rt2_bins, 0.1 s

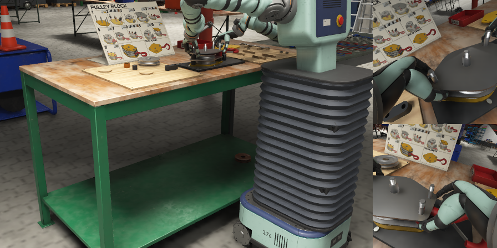R 440 110 915, 0 55 -84, 100 -2 -1, 42, tips 12 2 104, 13 75 105, 5 37 61. L 437 270 913, -2 -43 -90, -100 2 2, 22, tips 14 -15 104, 13 -63 105, 5 -36 62. Base. Camera -866 1477 1248, 70 -62 -35, -66 -75 1

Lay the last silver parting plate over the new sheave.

0 128 128 127 128 128 128 131 128 128 128 128 128 128 128 128 128 128 128 127 128 128 128 192 128 128 128 128 128 128 128 128 128 128 128 128
